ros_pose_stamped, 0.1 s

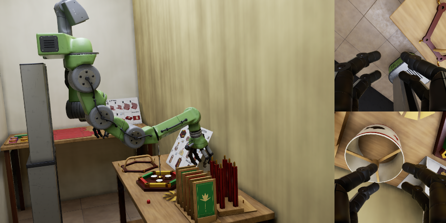R 624 -101 149, 22 13 -97, -50 87 0, 38, tips 18 -27 146, 18 27 147, -18 27 147, -18 -27 147. L 224 590 201, -1 0 -100, 71 -71 0, 30, tips 18 23 147, 18 -23 147, -18 -23 147, -18 23 147. Base. Camera -10 -1584 642, 30 94 -14, 95 -31 -6
right_pose: {position: {x: 0.6243, y: -0.1007, z: 0.1491}, orientation: {x: -0.257, y: 0.957, z: 0.035, w: 0.126}}
right_gripper: {position: 0.0377}
right_thumb: {thumb_x: 0.0185, thumb_y: -0.0268, thumb_z: 0.1462}
right_index: {index_x: 0.0184, index_y: 0.0269, index_z: 0.1467}
right_middle: {middle_x: -0.0184, middle_y: 0.0267, middle_z: 0.1468}
right_ring: {ring_x: -0.0184, ring_y: -0.0274, ring_z: 0.1468}
left_pose: {position: {x: 0.2239, y: 0.5899, z: 0.2014}, orientation: {x: -0.924, y: -0.382, z: 0.004, w: 0.001}}
left_gripper: {position: 0.0300}
left_thumb: {thumb_x: 0.0184, thumb_y: 0.0231, thumb_z: 0.1469}
left_index: {index_x: 0.0184, index_y: -0.0228, index_z: 0.1466}
left_middle: {middle_x: -0.0184, middle_y: -0.0228, middle_z: 0.1466}
left_ring: {ring_x: -0.0184, ring_y: 0.0228, ring_z: 0.1466}
base: {forward: 0.0000, left: 0.0000, turn_left: 0.000}

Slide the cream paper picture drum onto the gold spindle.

right_pose: {position: {x: 0.6237, y: -0.1018, z: 0.1495}, orientation: {x: -0.257, y: 0.958, z: 0.035, w: 0.127}}
right_gripper: {position: 0.0381}
right_index: {index_x: 0.0184, index_y: 0.0269, index_z: 0.1473}
right_middle: {middle_x: -0.0184, middle_y: 0.0266, middle_z: 0.1468}
right_ring: {ring_x: -0.0184, ring_y: -0.0273, ring_z: 0.1469}
left_pose: {position: {x: 0.2233, y: 0.5891, z: 0.2020}, orientation: {x: -0.924, y: -0.382, z: 0.003, w: 0.000}}
left_gripper: {position: 0.0301}
left_thumb: {thumb_x: 0.0184, thumb_y: 0.0230, thumb_z: 0.1471}
left_index: {index_x: 0.0184, index_y: -0.0232, index_z: 0.1463}
left_middle: {middle_x: -0.0184, middle_y: -0.0232, middle_z: 0.1463}
left_ring: {ring_x: -0.0184, ring_y: 0.0232, ring_z: 0.1463}
base: {forward: 0.0083, left: -0.0237, turn_left: 0.000}
